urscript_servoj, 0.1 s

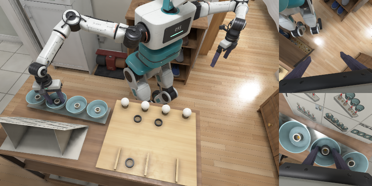R joints 72 139 -103 82 -72 68 -30, -45 -714 71, 0 0 -100, -53 -85 0, 59. L joints 99 65 -89 129 -81 94 -115, 344 250 162, 0 0 -100, 0 100 0, 128. Torso joints 306. Base. Camera 695 -714 935, -46 39 -79, 61 79 3
servoj([1.2558, 2.4303, -1.7904, 1.4398, -1.2529, 1.1916, -0.5195]) # right
rq_move(138) # right
servoj([1.7320, 1.1260, -1.5580, 2.2519, -1.4166, 1.6488, -2.0077]) # left
rq_move(0) # left
set_torso([0.306])
set_base([0.000, 0.000, 0.0000])

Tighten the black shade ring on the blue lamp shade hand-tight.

servoj([1.2563, 2.4315, -1.7910, 1.4396, -1.2530, 1.1908, -0.5163]) # right
rq_move(136) # right
set_base([0.000, 0.000, -0.0001])
